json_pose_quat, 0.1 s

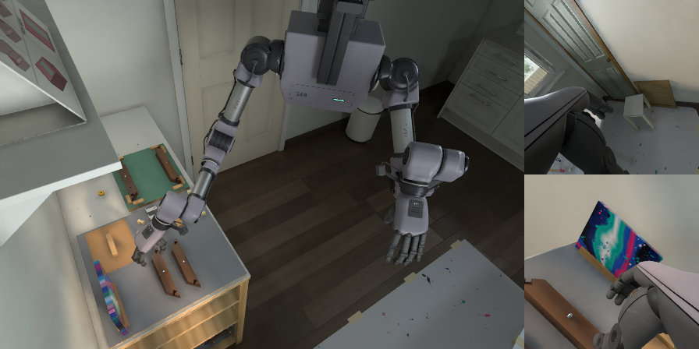R 512 -483 91, 3 -3 -100, 76 -65 4, 51, tips 15 14 124, 24 80 125, 5 81 126, -11 40 66, -27 38 59. L 520 208 436, 0 0 -100, -100 0 0, 96, tips 15 12 123, 26 -105 124, 5 -106 125, -16 -106 122, -40 -102 103. Base. Camera 1019 -109 1142, -68 -4 -73, -14 99 8
{"right": {"position": [0.512, -0.483, 0.091], "rotation": [0.017, 0.909, 0.417, 0.006], "gripper": 0.051, "thumb": [0.015, 0.014, 0.124], "index": [0.024, 0.080, 0.125], "middle": [0.005, 0.081, 0.126], "ring": [-0.011, 0.040, 0.066], "little": [-0.027, 0.038, 0.059]}, "left": {"position": [0.520, 0.208, 0.436], "rotation": [0.000, -0.707, 0.707, 0.000], "gripper": 0.096, "thumb": [0.015, 0.012, 0.123], "index": [0.026, -0.105, 0.124], "middle": [0.005, -0.106, 0.125], "ring": [-0.016, -0.106, 0.122], "little": [-0.040, -0.102, 0.103]}, "base": [0.000, 0.000, 0.000]}

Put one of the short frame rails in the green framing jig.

{"right": {"position": [0.530, -0.455, 0.073], "rotation": [0.017, 0.931, 0.365, 0.004], "gripper": 0.052, "index": [0.024, 0.081, 0.125], "ring": [-0.012, 0.041, 0.066]}, "left": {"position": [0.520, 0.209, 0.436]}}
